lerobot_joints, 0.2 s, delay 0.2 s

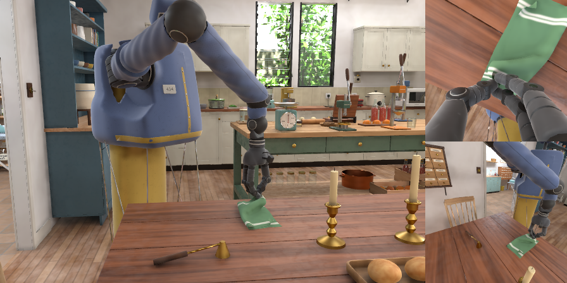R joints 105 21 -125 118 -58 -1 -68, 613 -44 61, 1 0 -100, -35 -94 0, 0, tips 0 -8 176, 15 6 178, -15 1 177. Torso joints 681. Camera 1307 -1169 464, -62 77 -16, 78 63 0
{"j1.pos": 104.7, "j2.pos": 21.3, "j3.pos": -125.0, "j4.pos": 117.8, "j5.pos": -57.6, "j6.pos": -1.4, "j7.pos": -67.7, "grip.pos": 0, "thumb_x.pos": 0.0, "thumb_y.pos": -8.0, "thumb_z.pos": 176.4, "index_x.pos": 15.2, "index_y.pos": 5.9, "index_z.pos": 178.1, "middle_x.pos": -15.2, "middle_y.pos": 0.8, "middle_z.pos": 176.8, "t1.pos": 680.9}

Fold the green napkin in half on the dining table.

{"j1.pos": 104.4, "j2.pos": 21.1, "j3.pos": -125.0, "j4.pos": 117.9, "j5.pos": -57.5, "j6.pos": -1.9, "j7.pos": -67.4, "grip.pos": 0, "thumb_x.pos": 0.0, "thumb_y.pos": 13.7, "thumb_z.pos": 164.6, "index_x.pos": 15.2, "index_y.pos": -12.6, "index_z.pos": 169.5, "middle_x.pos": -15.2, "middle_y.pos": -13.8, "middle_z.pos": 169.0, "t1.pos": 680.9}
